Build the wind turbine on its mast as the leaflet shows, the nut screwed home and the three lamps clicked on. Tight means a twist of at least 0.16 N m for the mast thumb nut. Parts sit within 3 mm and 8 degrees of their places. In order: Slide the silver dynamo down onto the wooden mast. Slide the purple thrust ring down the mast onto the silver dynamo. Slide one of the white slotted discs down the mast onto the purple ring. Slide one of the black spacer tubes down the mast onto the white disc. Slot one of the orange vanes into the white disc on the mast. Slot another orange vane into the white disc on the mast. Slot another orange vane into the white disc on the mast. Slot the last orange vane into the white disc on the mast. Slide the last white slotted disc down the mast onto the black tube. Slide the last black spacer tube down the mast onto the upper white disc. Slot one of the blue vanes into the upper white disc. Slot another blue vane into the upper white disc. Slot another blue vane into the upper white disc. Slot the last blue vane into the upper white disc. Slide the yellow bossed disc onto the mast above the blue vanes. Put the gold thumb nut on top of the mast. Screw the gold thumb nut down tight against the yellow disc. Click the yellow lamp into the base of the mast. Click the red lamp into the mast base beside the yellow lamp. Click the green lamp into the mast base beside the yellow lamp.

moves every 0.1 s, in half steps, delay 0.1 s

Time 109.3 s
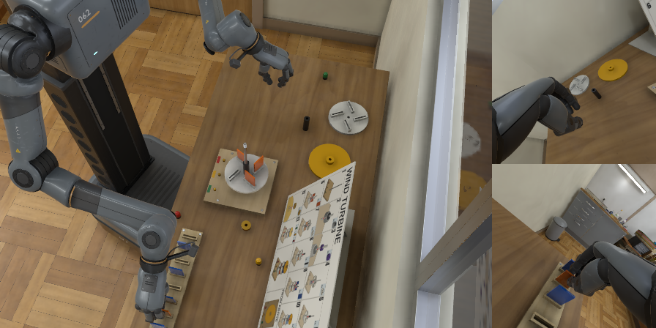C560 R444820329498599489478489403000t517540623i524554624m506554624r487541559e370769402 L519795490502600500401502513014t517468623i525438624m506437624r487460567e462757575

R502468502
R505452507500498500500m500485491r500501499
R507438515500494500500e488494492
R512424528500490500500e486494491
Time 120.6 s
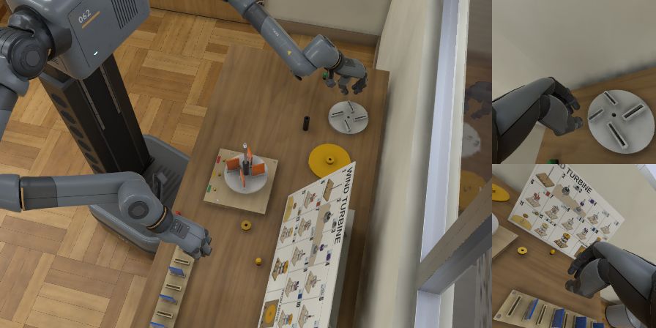C560 R467796362502600500591498459011t517533624i525561624m506561625r487540566e354729372 L578818498503600500402503479014t517468623i525438624m506437624r487460567e485759550

L499508494
R500500500 L499522484
L499532474500498500500
L502534469
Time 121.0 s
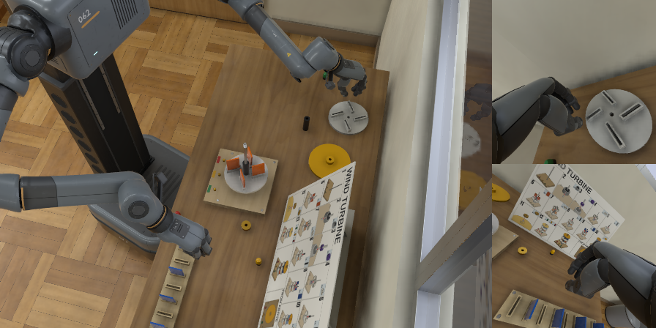C560 R467796362502600500591498459011t517533624i525561624m506561625r487540566e355729372 L577822496503600500402503479014t517468623i525438624m506437624r487460567e485760546

L505532475
L502528487
L500518498
hold
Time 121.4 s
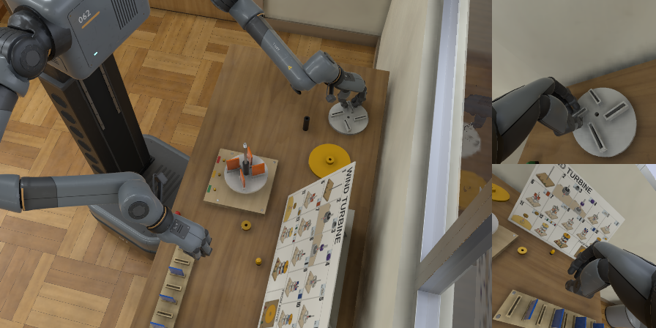C560 R467796362502600500591498459011t517533624i525561624m506561625r487540566e355729372 L578828492503600500402503479014t517468623i525438624m506437624r487460567e485761541

hold
hold
Lt500496500i500504500m500504500
hold
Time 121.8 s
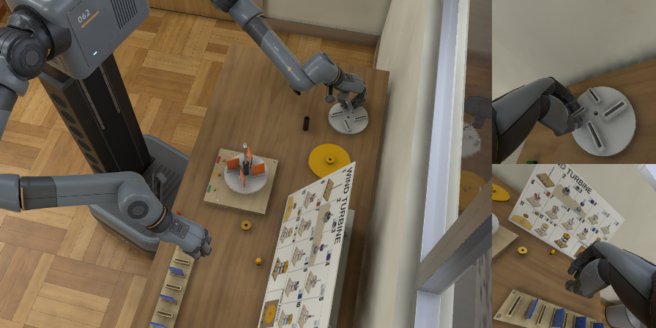C560 R467796362502600500591498459011t517533624i525561624m506561625r487540566e355729372 L578828491504600499402503479014t516468623i525438624m506438624r487460567e485761541

L500506502i500504500m500504500
Lt500496500i500499500m500499500
Lt501500500i500501500m500501500
Lt502487496i499507498m500506497r500500498
Lt503476490i499514495m500513494r500500497
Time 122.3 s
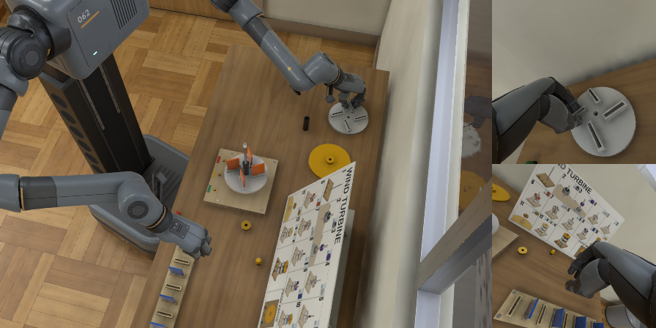C560 R467796362502600500591498459011t517533624i525561624m506561625r487540566e355729372 L578828491504600499402503479006t517464623i525441625m506441624r487460566e485761541

Lt504469485i499518493m500516492r500500497
Lr500500497
L500498502t505470485r500500497
L498486502m500515492r500500497
L500474500i499518492r500500497
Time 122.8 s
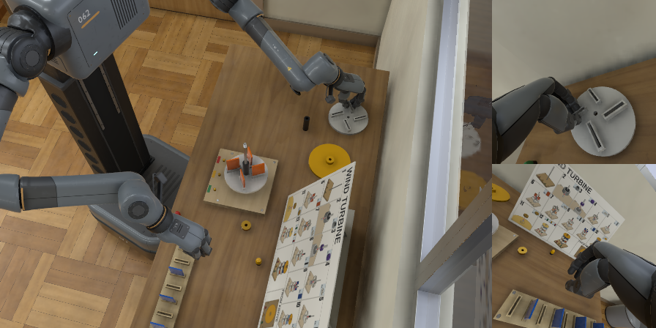C560 R467796362502600500591498459011t517533624i525561624m506561625r487540566e355729372 L578827492503600500402503479004t516462623i525441625m506442624r487460561e485761541

L500470500
L498476500r500499497
hold
L500496500
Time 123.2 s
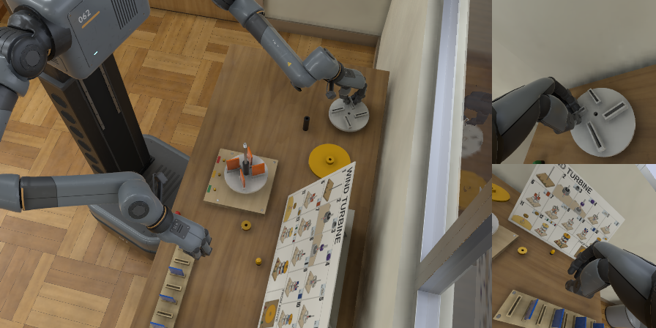C560 R467796362502600500591498459011t517533624i525561624m506561625r487540566e355729372 L577823492504600500402503479004t516463623i525441625m506442624r487459558e485760543

Lr500499499
hold
hold
L495488495500504500500
L489476488500510500500
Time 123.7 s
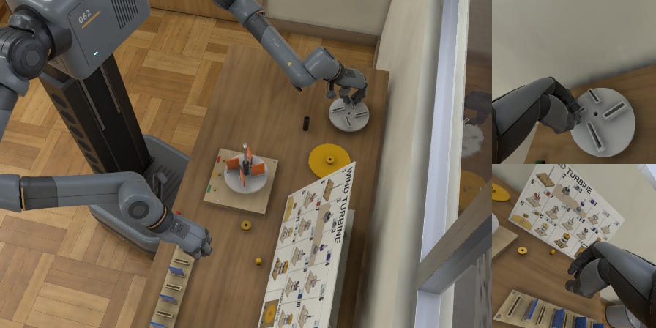C560 R467796362502600500591498459011t517533624i525561624m506561625r487540566e355729372 L578822492503600500402503479004t516463623i525441625m506442624r487458557e485760543

L480462481498516500500e499492527
L473450475498522500500e498488533
L465436466500528500500e499488535
L459424459498532500500e503486534
